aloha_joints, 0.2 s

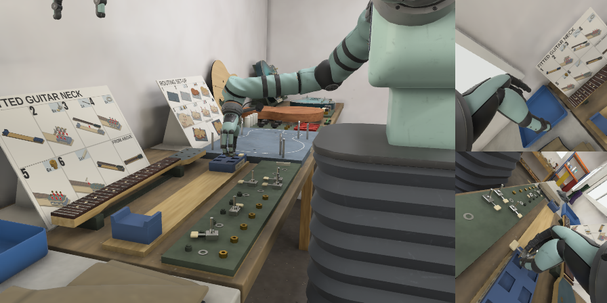R joints 31 50 -33 77 120 -89 -52, 438 -281 55, -2 -1 -100, -1 100 -1, 15, tips 13 25 104, 18 52 105, 3 52 105. L joints 81 75 -56 107 103 -94 80, 509 254 400, 0 0 -100, -100 0 0, 47, tips 13 2 104, 12 -80 105, 5 -36 62. Torso joints 385. Base. Camera 77 774 329, 32 -92 -24, -94 -33 0
[1.407, 1.309, -0.983, 1.875, 1.795, -1.644, 1.404, 0.59, 0.013, 0.002, 0.104, 0.012, -0.080, 0.105, 0.005, -0.036, 0.062, 0.534, 0.868, -0.583, 1.347, 2.100, -1.557, -0.907, 0.18, 0.013, 0.025, 0.104, 0.018, 0.052, 0.105, 0.003, 0.052, 0.105, 0.385, 0.000, 0.000, 0.000]

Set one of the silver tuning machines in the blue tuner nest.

[1.407, 1.310, -0.983, 1.876, 1.795, -1.644, 1.404, 0.59, 0.013, 0.002, 0.104, 0.012, -0.080, 0.105, 0.005, -0.036, 0.062, 0.547, 0.847, -0.592, 1.307, 2.098, -1.576, -0.943, 0.00, 0.014, 0.040, 0.099, 0.017, 0.042, 0.102, 0.003, 0.046, 0.103, 0.385, 0.000, 0.000, 0.000]
